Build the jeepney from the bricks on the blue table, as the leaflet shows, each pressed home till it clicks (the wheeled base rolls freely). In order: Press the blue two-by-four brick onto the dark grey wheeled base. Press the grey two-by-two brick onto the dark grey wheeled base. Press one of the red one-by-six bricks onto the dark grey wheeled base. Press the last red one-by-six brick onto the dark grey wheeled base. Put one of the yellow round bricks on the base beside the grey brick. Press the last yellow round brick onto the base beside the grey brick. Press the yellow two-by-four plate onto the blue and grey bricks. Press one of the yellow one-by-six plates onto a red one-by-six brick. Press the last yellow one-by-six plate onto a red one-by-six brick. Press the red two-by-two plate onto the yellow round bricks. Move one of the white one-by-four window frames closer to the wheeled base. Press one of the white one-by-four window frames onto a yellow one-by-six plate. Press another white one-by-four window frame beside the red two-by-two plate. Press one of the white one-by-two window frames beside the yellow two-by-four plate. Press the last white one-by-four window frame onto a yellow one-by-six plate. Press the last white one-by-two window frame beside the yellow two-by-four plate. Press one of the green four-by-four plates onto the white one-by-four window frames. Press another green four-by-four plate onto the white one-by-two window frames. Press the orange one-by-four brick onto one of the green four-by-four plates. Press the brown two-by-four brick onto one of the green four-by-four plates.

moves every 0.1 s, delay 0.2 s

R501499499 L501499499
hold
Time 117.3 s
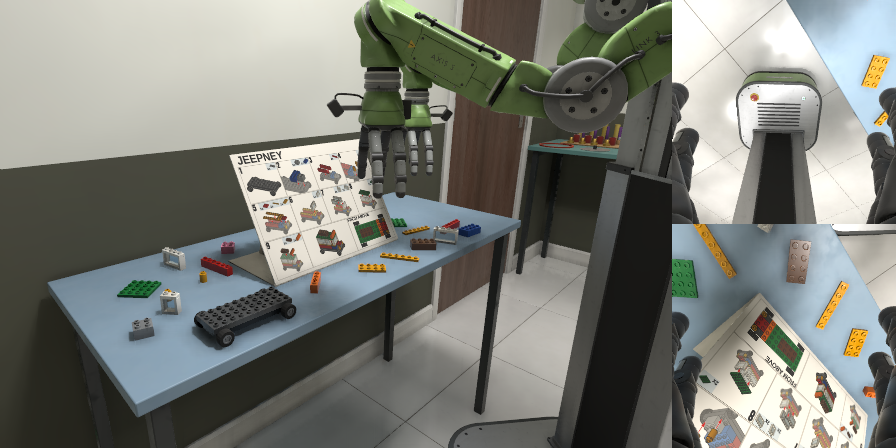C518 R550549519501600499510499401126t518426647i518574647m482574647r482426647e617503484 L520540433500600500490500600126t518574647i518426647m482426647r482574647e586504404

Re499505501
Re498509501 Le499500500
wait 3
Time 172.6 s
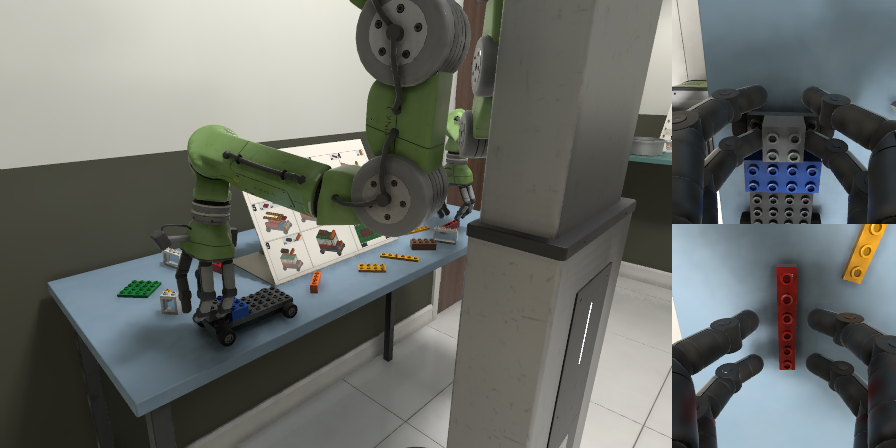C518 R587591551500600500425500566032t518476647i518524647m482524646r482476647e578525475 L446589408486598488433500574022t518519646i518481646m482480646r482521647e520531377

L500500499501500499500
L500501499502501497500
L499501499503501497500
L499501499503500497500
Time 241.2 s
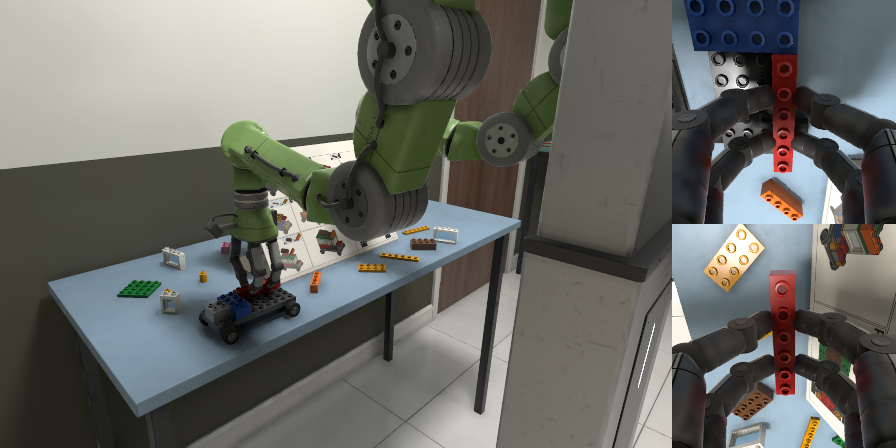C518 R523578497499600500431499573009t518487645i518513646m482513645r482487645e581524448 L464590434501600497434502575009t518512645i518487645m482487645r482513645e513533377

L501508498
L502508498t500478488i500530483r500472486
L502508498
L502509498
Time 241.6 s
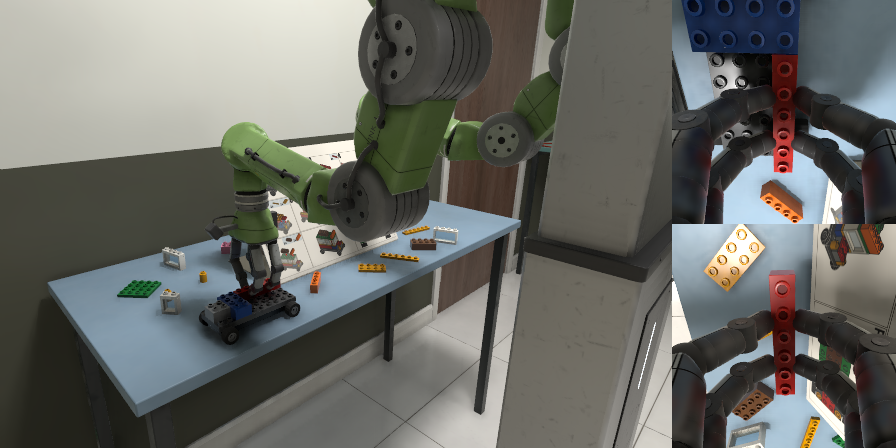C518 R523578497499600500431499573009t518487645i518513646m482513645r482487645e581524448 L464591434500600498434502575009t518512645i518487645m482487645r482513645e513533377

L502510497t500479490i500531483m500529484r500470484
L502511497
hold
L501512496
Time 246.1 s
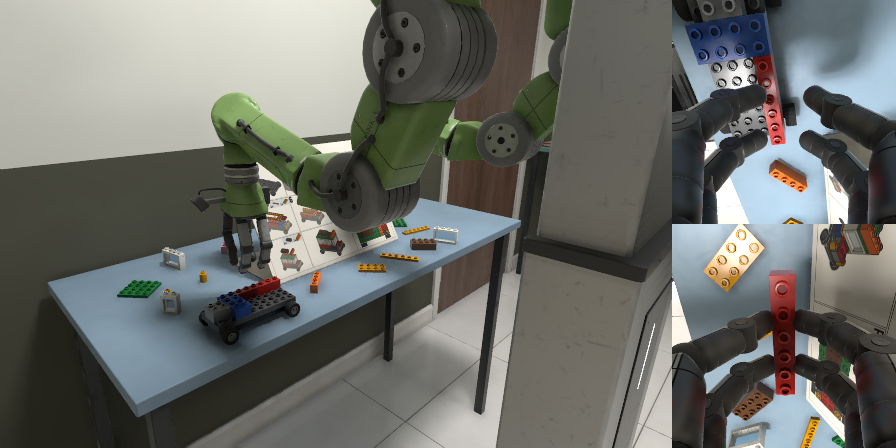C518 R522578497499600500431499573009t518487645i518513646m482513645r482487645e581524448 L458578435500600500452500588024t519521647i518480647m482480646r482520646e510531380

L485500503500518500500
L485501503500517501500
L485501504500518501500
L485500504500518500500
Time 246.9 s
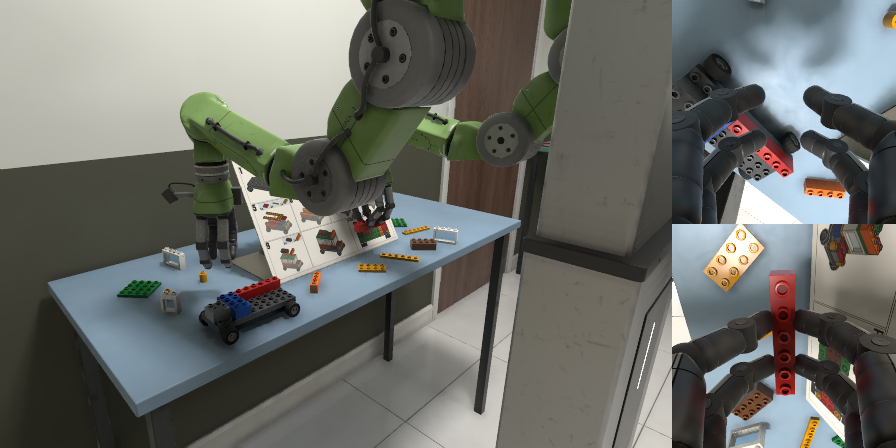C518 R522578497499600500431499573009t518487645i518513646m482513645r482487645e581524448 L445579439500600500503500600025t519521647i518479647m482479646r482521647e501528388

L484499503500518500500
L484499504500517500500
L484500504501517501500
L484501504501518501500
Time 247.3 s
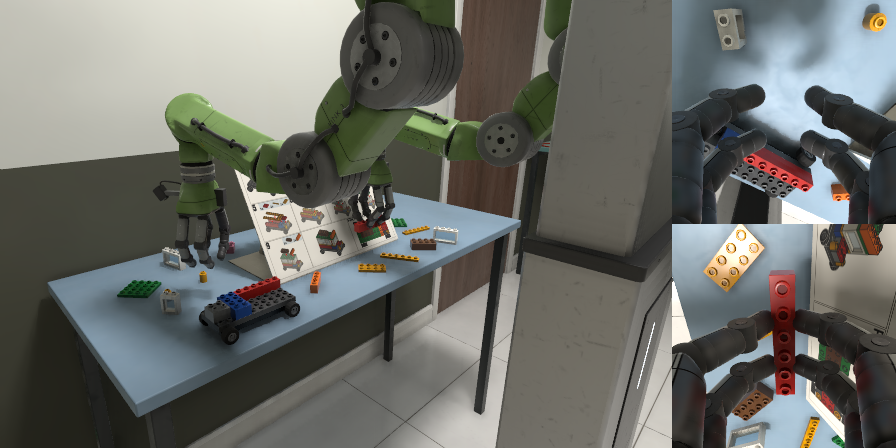C518 R522578497499600500431499573009t518487645i518513646m482513645r482487645e581524448 L438579440501600500529500596026t519521647i518479647m482479646r482521647e496526391

Rt500520489m500474487r500525488 L485500503500518500500
L485500503500518500500
L485500504500518501500m500499500r500501500
L485500504500518501500
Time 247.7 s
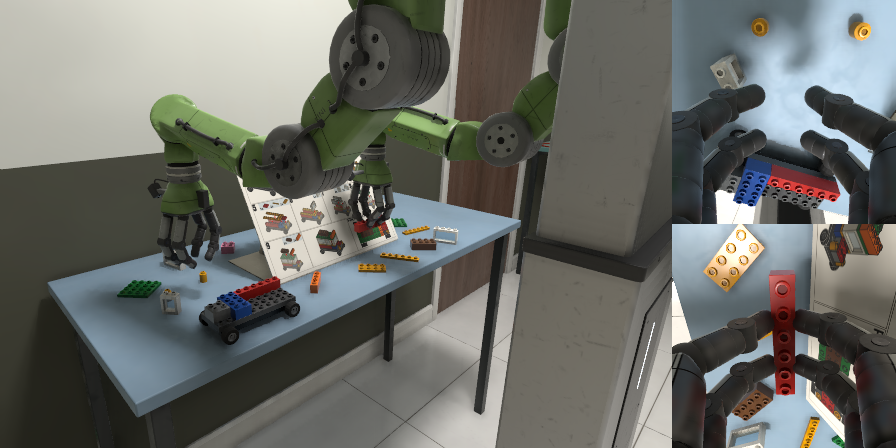C518 R522578497499600500431499573009t519488645i518513646m482513645r482487646e581524448 L431580442501600500553499585026t519521647i518479647m482479646r482521647e490524394

Rt500521489i500470483m500473486r500526487 L485500504501518500500
L485500504501517500500
L485500504500517501500
L485501504500518501500
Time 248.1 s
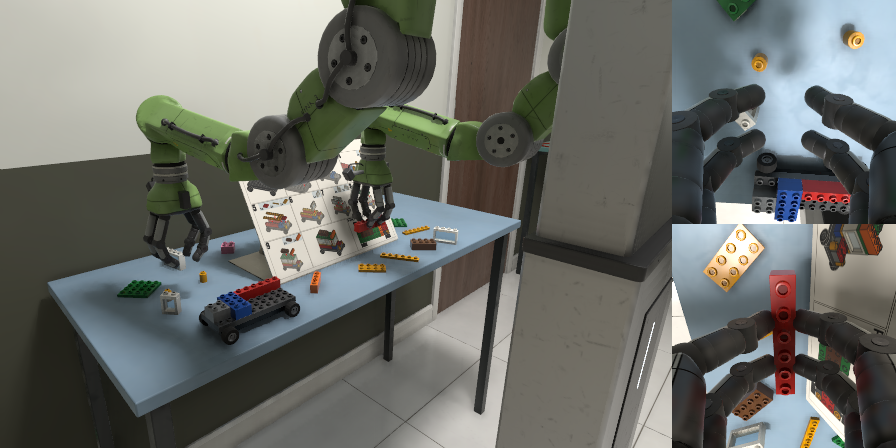C518 R522578497499600500431499573009t519488645i518513646m482513645r482487646e581524448 L424580444501600500574499568026t519521647i518479647m482478646r482522647e485521398

L485503504500518500500i500499500
L486508504500517500500
L488512503501515501500
L492515501501509501500
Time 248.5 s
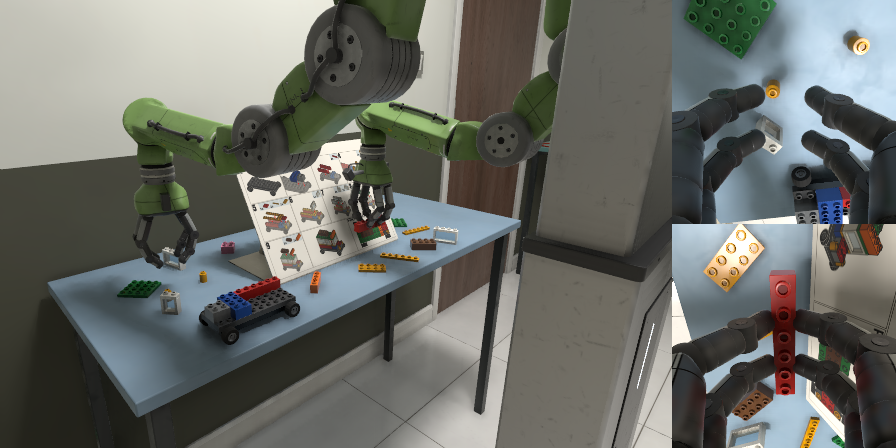C518 R522578497499600500431499573009t519488645i518513646m482513645r482487646e581524448 L417582446501600499589499546027t519521647i518478647m482478646r482522647e479518401

L497515500
L500514499500501500500
L501512499
L501509500
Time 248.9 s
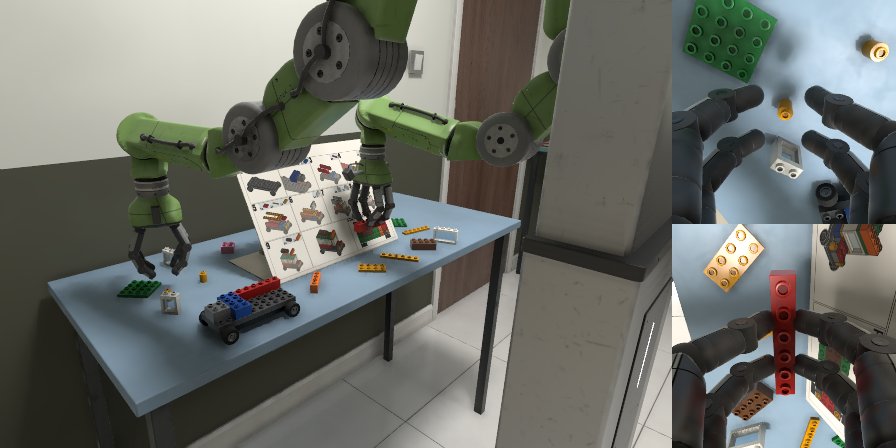C518 R522578497499600500431499573009t519488645i518513646m482513645r482487646e581524448 L415589447501600500592499538027t519521647i518478647m482478646r482522647e477518402

L501506500
hold
L501500499
hold
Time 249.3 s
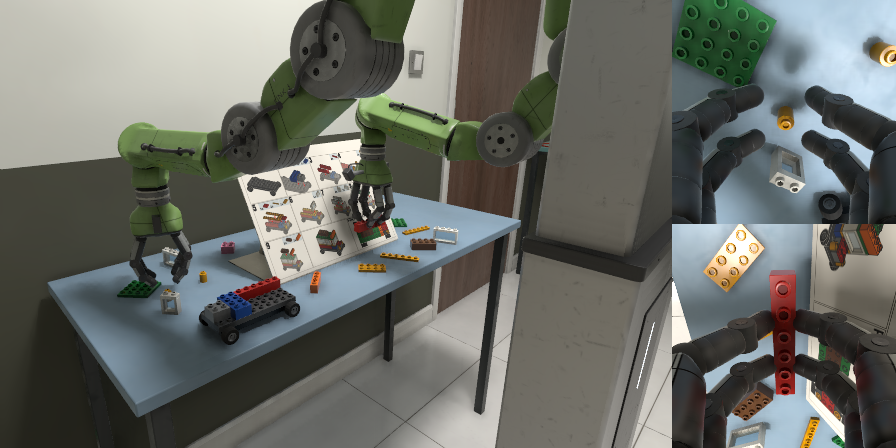C518 R522578497499600500431499573009t519488645i518513646m482513645r482487646e581524448 L415592447501600500592499539027t519521647i518478647m482478646r482522647e477518402

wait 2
L501501500
L501502500
L502504500
L502506501
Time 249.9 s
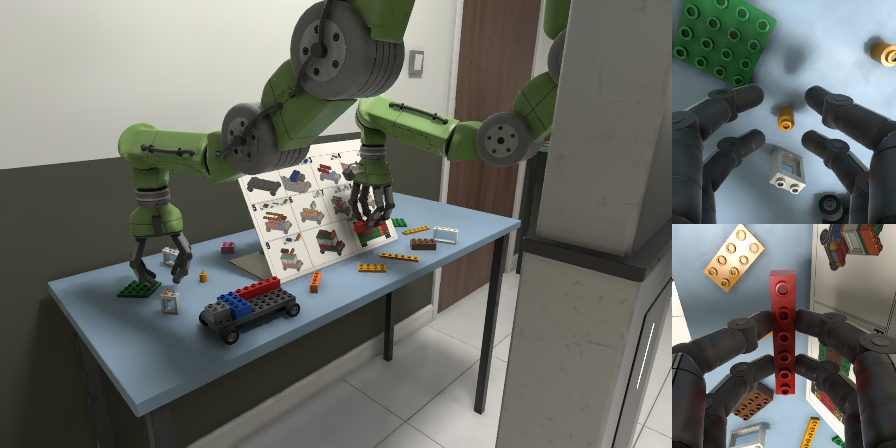C518 R522578497499600500431499573009t519488645i518513646m482513645r482487646e581524448 L415592447501600500592499539027t519521647i518478647m482478646r482522647e477518402

L502507501
L501506500
L501506499
L501505499
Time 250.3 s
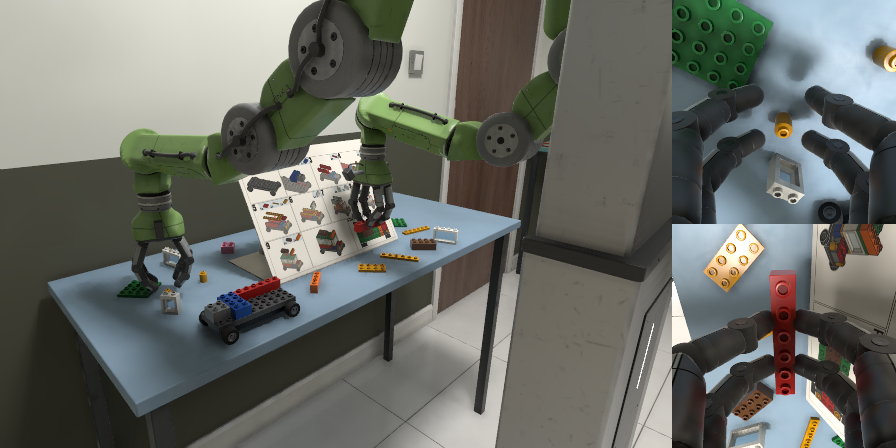C518 R522578497499600500431499573009t519488645i518513646m482513645r482487646e581524448 L415596447501600500592499539027t519521647i518478647m482478646r482522647e476518403

L501503499
L501501500
L501500500
hold
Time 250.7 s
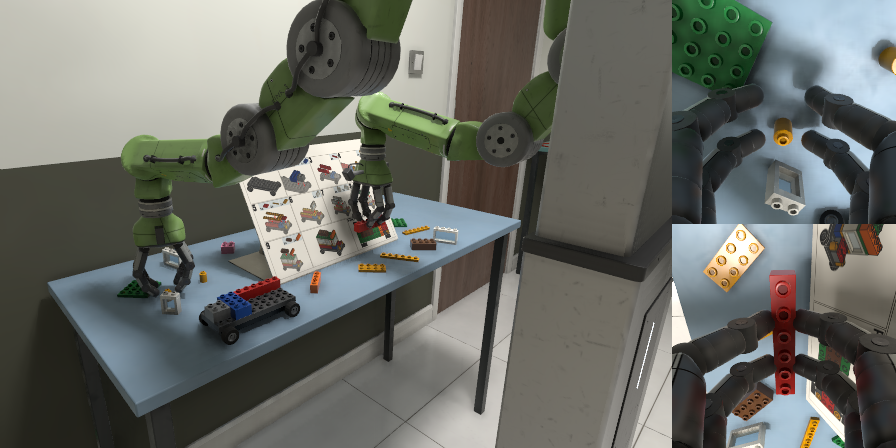C518 R522578497499600500431499573009t519488645i518513646m482513645r482487646e581524448 L415597447501600500592499539027t519521647i518478647m482478646r482522647e476518403

hold
hold
hold
L501499499
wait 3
Lt500494500i500506500m500505500r500494500
Lt500490500i500511500m500511500r500489500
Lt500497499i500506498m500504499r500495499
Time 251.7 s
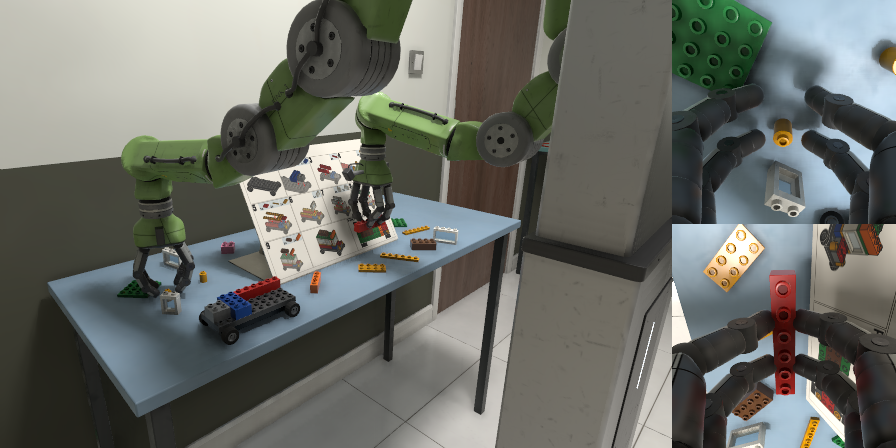C518 R522578497499600500431499573009t519488645i518513646m482513645r482487646e581524448 L415597447501600500592499539025t519520647i518479647m482479646r482521647e476518403

Lt500499500i500502500m500501500r500499500
Lt500497500i500503500m500500501r500499500
Lt500495499i500505499m500506499r500494499
Lt500492497i500511496m500511496r500489496
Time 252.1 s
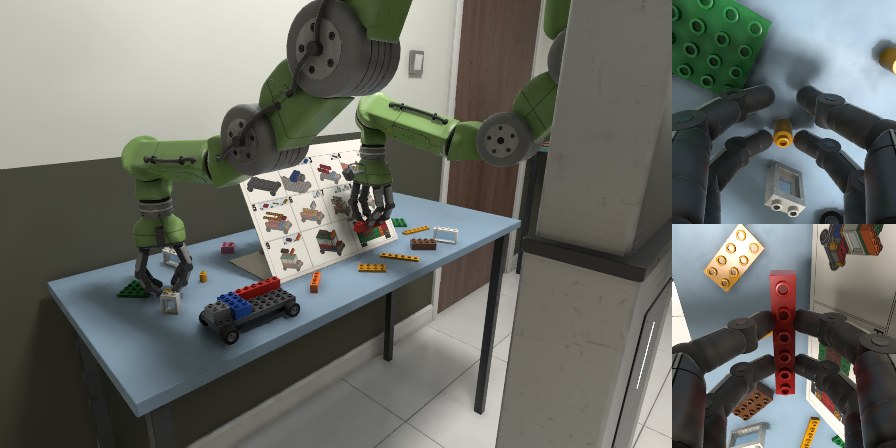C518 R522578497499600500431499573009t519488645i518513646m482513645r482487646e581524448 L415597447501600500592499539014t519515647i518485647m482483646r482516647e476518403

Li500510496m500511496r500489496
Lt500496498
Lt500498500m500510497
hold
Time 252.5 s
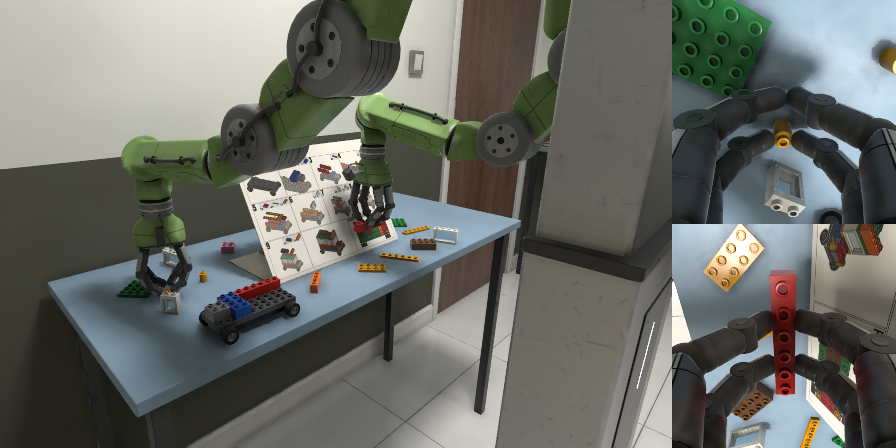C518 R522578497499600500431499573009t519488645i518513646m482513645r482487646e581524448 L415597447501600500592499539000t519508644i518495643m482486646r482513646e476518403

hold
hold
Lm500510496
hold
hold
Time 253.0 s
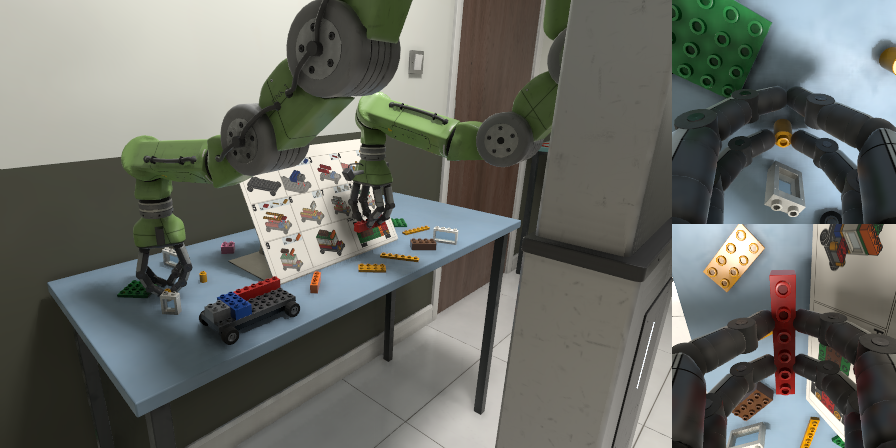C518 R522578497499600500431499573009t519488645i518513646m482513645r482487646e581524448 L415597447501600500592499539000t519508645i518495644m482486646r482513646e476518403

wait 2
L501498499
L501497499
L501495499
L501493500
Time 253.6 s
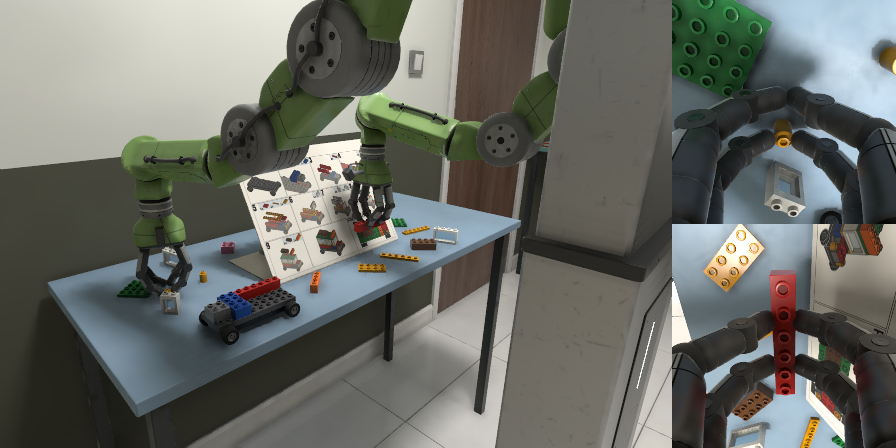C518 R522578497499600500431499573009t519488645i518513646m482513645r482487646e581524448 L415597447501600500592499539000t519508645i518495644m482486646r482513646e477518403

L501491500
L501491499
L501491499
L500491500
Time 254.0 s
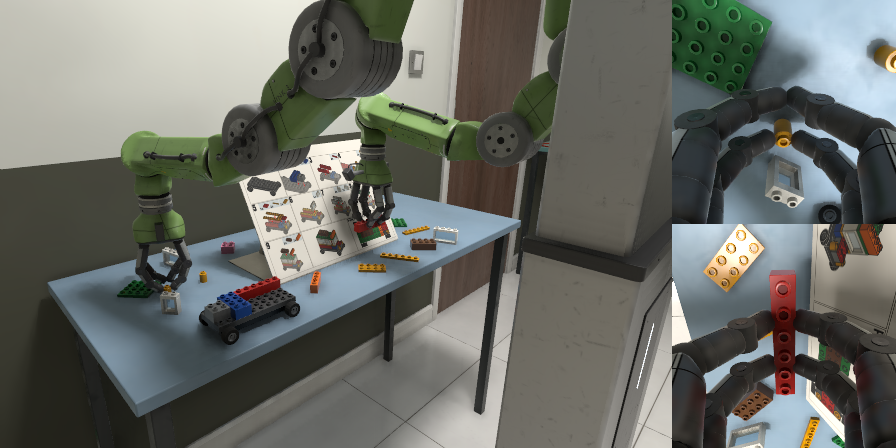C518 R522578497499600500431499573009t519488645i518513646m482513645r482487646e581524448 L415594447501600500592499539000t519508645i518495644m482486646r482513646e477518402

L500491500
L501493500
L501494499
hold
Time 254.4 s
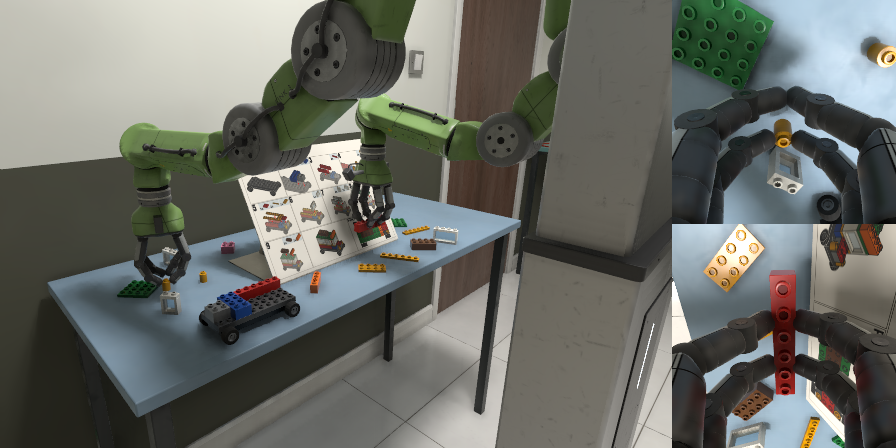C518 R522578497499600500431499573009t519488645i518513646m482513645r482487646e581524448 L415591447501600500592499539000t519508645i518495644m482486646r482513646e477518402

L501498499
hold
L501499500
hold
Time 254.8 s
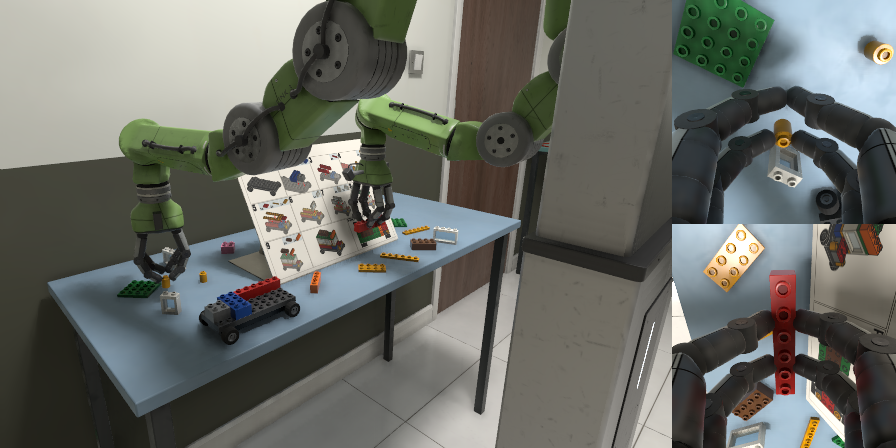C518 R522578497499600500431499573009t519488645i518513646m482513645r482487646e581524448 L415590447501600500592499539000t519508645i518495644m482486646r482513646e477518402

hold
L501496500
L501492499
L501487499
R501499499 L501483497
R499499495 L498482491500498501500
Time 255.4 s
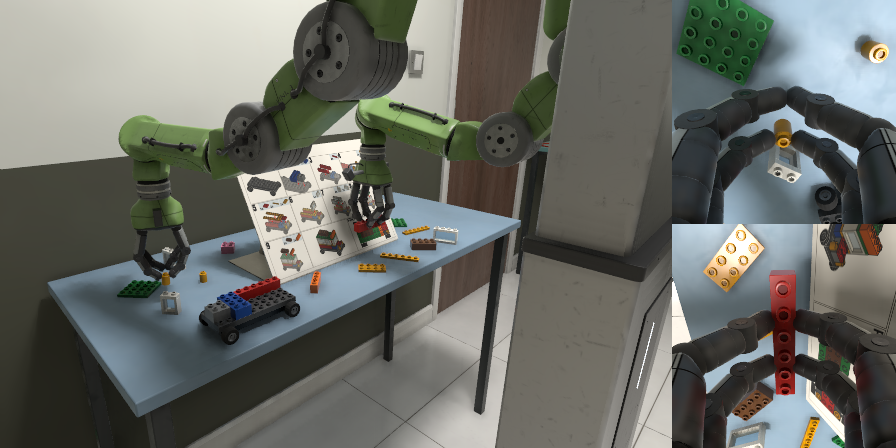C518 R522578497499600500431499573009t519488645i518513646m482513645r482487646e581524448 L415587447501600500592499539000t519508645i518495644m482486646r482513646e478518402

R495499490 L496484484500495500500
R489499483 L493489476500493500500
R484499476500501500500 L491494471500493500500
R480499469 L491497469500492500500
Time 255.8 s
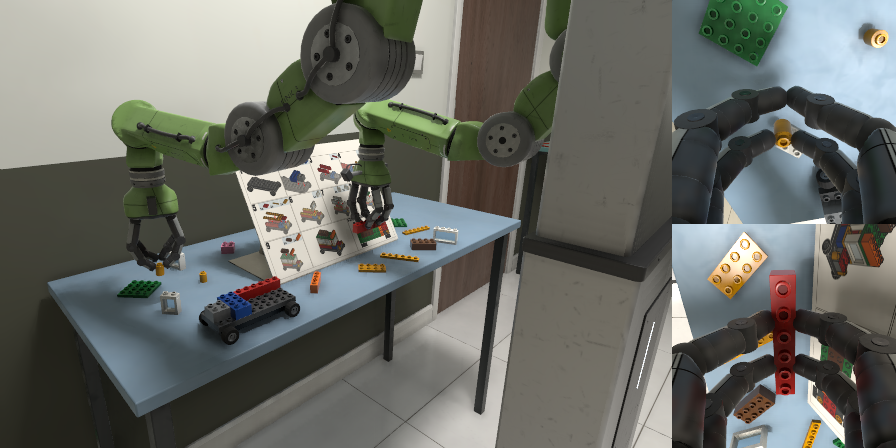C518 R520578494499600500431499573009t519488645i518513646m482513645r482487646e581523447 L413581441500600500590500544000t519508645i518495644m482486646r482513646e478518399

R479500466 L491497469500492500500
R479500465 L492497469499492500500
R478500466 L492497469499492500500
R478499466 L491498470500492500500
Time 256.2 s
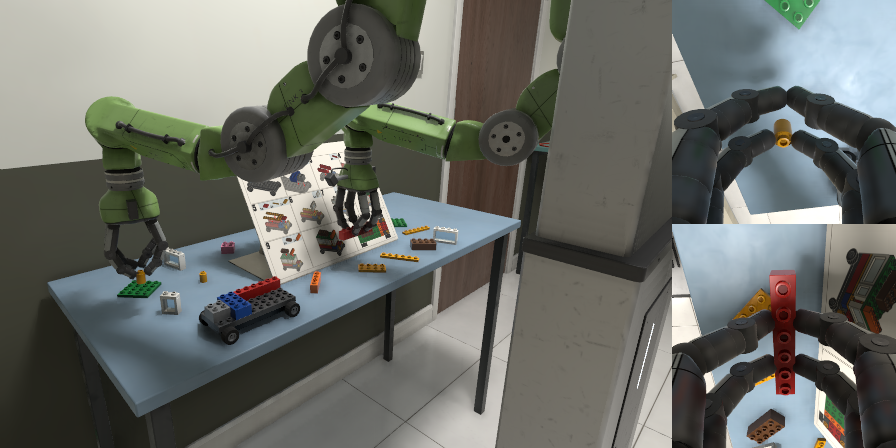C518 R511578480500600500432499573009t519488645i518513646m482513645r482487646e580523446 L409580428500600501584500554000t519508645i518495644m482486646r482513646e479519393

R478499465e490501499 L491498470500492500500
R478499465 L492498472499492500500
R478499465499501501500 L494498476499493500500
R478499465 L496498483500495500500
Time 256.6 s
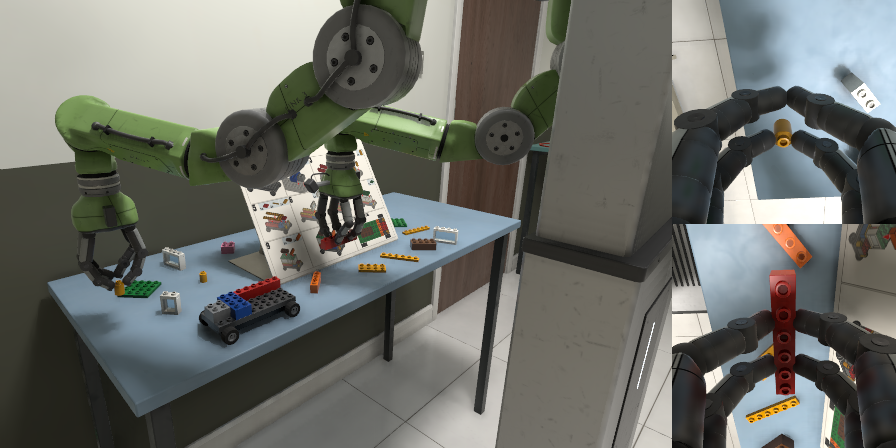C518 R501578465500600500432499573009t519488645i518513646m482513645r482487646e575522445 L405579415500600500577500564000t519508645i518495644m482486646r482513646e478520388

R478500465 L498498489500497500500
R478499466 L500498494
R478499467t500520490i500470482
R478499466
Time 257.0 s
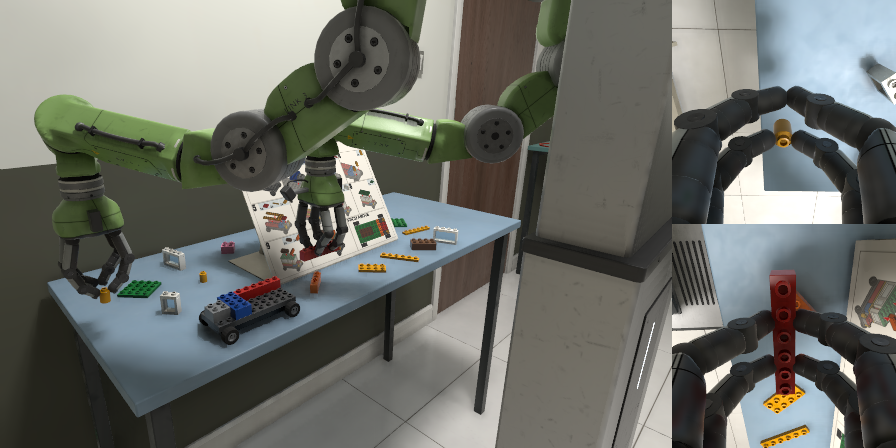C518 R491578451499600500433499574009t519488645i518513646m482513645r482487646e568521444 L404579410500600501574499568000t519508645i518495644m482486646r482513646e477520386

R478499465
R479499465
R479500466
R481503470 L501499500
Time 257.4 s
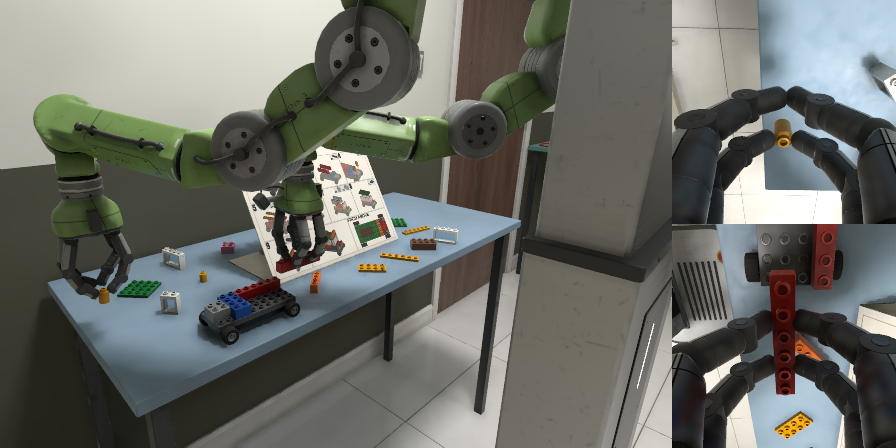C518 R481578436499600500433499574009t519488645i518512645m482513645r482487646e558518440 L404579410500600500574500568000t519508645i518495644m482486646r482513646e477520386

R484506475
R491510485
R497513494
R501513499
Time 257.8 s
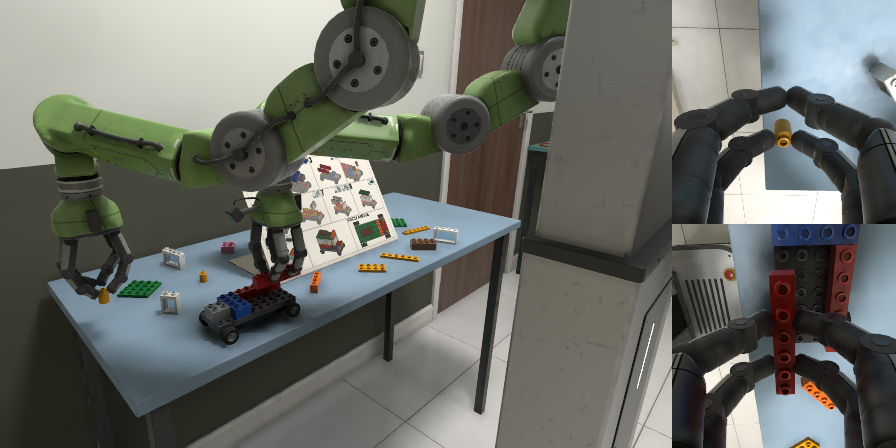C518 R474581426499600500433499574009t519488645i518512645m482513645r482487646e551516437 L403579410500600500574500568000t519508645i518495644m482486646r482513646e477520387

R501510501
R501507500500501501500
R501504500
R502502500500500501500
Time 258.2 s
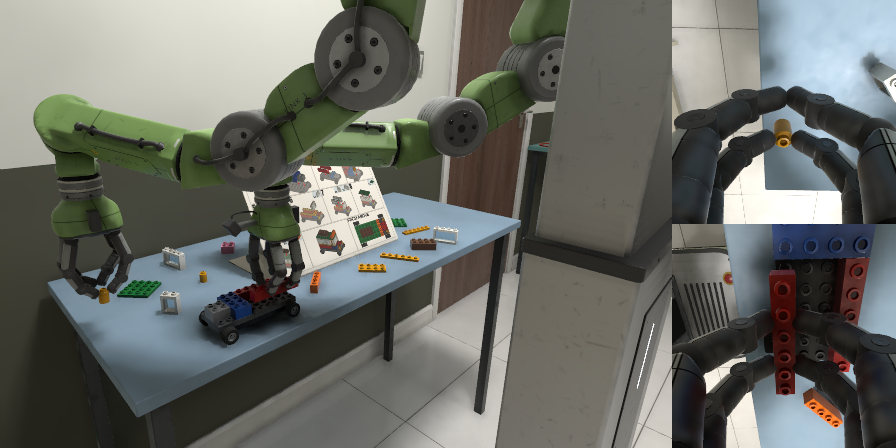C518 R473586426499600500433499574009t519488645i518512645m482513645r482487646e550517437 L404579410500600500574500568000t519508645i518495644m482486646r482513646e477520387

hold
hold
hold
hold
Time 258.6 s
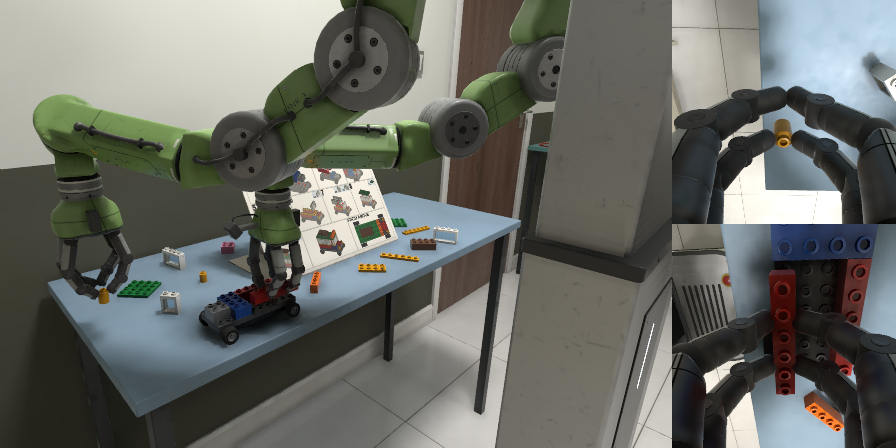C518 R474587426498600500433499574009t519488645i518512645m482513645r482487646e551518437 L403579410500600500574500568000t519508645i518495644m482486646r482513646e477520387

hold
hold
R502499500
hold
hold
R501499500
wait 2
R501500500
R500501500
R500502499500500499500
R499502499
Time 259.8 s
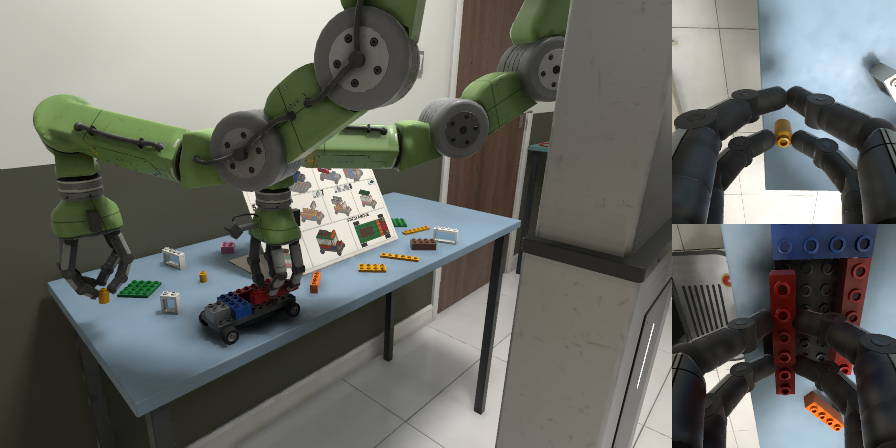C518 R474587426498600500433499574009t519488645i518512645m482513645r482487646e551518437 L404579410500600500574500568000t519508645i518495644m482486646r482513646e477520387

R499503499
R499502500
R500502500
R500501499
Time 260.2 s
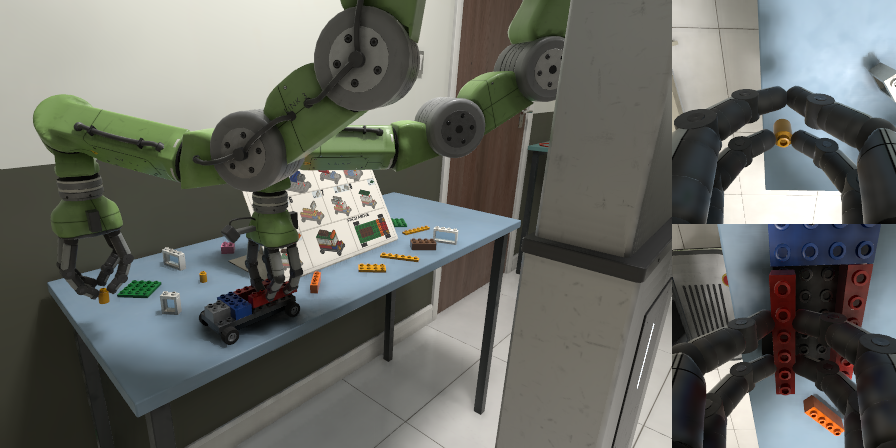C518 R473588425499600500433500574009t519488645i518512645m482513645r482487646e549518436 L403579410500600500574500568000t519508645i518495644m482486646r482513646e477520387

R501501499
hold
R501500500
hold
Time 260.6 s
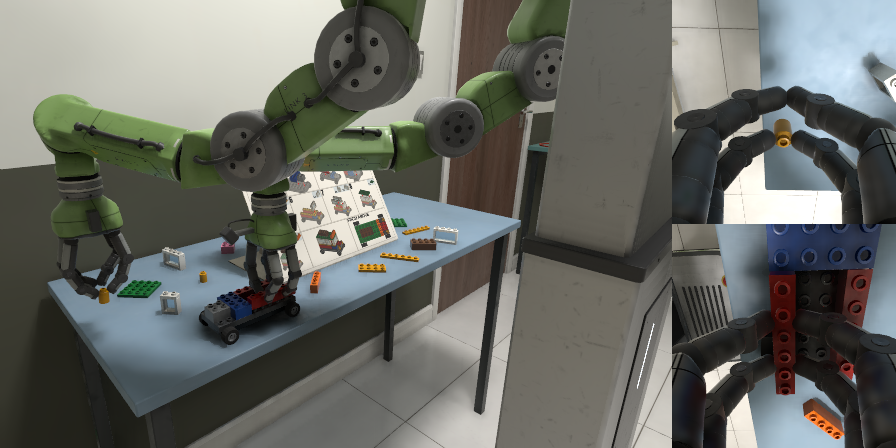C518 R472589425499600500433499574009t519488645i518512645m482513645r482487646e549518436 L404579410500600500574500568000t519508645i518495644m482486646r482513646e477520387

hold
R501499500501499500500
hold
R501500500
hold
R501500500
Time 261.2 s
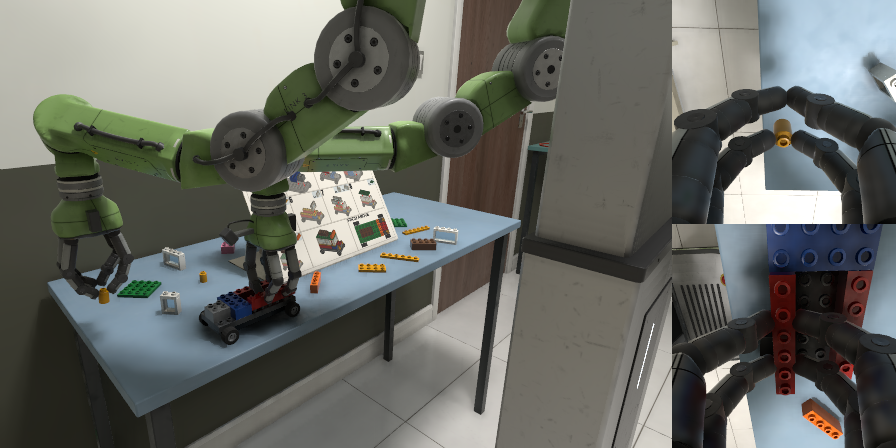C518 R472589425499600501432499574009t519488645i518512645m482513645r482487646e548517436 L404579410500600500574500568000t519508645i518495644m482486646r482513646e477520387

R501500500
R501501500
hold
R502501500
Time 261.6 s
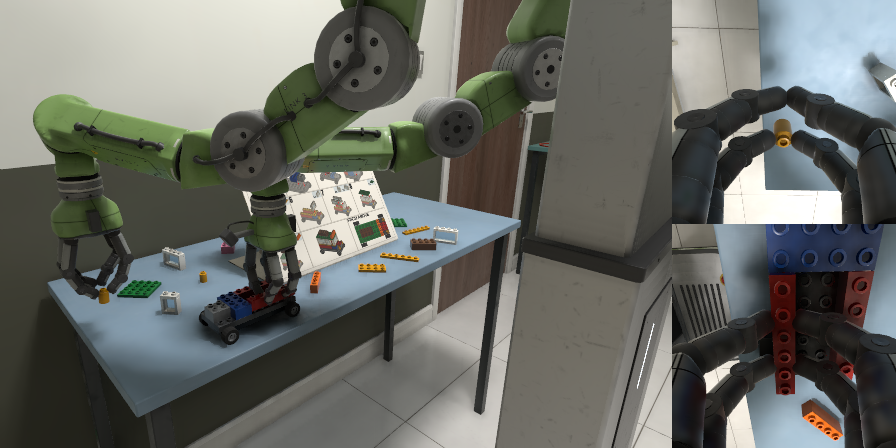C518 R472589425499600501433499574009t519488645i518512645m482513645r482487646e548517436 L404579410500600500574500568000t519508645i518495644m482486646r482513646e477520387

hold
hold
R501502499
hold
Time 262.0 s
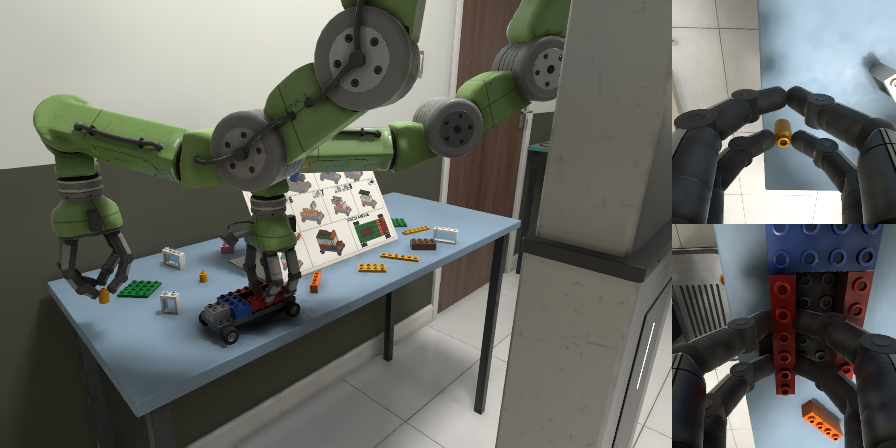C518 R472589425499600501433499574009t519488645i518512645m482513645r482487646e548517436 L404579410500600500574500568000t519508645i518495644m482486646r482513646e477520387

hold
hold
hold
hold
